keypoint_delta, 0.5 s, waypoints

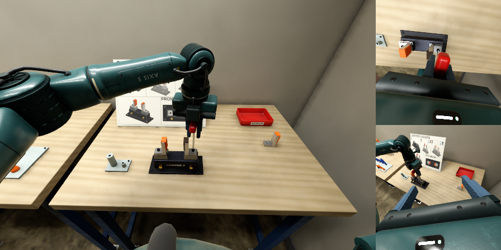R 304 86 191, -46 45 76, 82 -10 56, 110. L 18 308 343, 0 100 0, 99 0 -16, 17. Base. Head -8 39. Camera 467, 0 63 78, 100 0 0

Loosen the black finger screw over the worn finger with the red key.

L502500500470500486530500514 B500500500 E499499
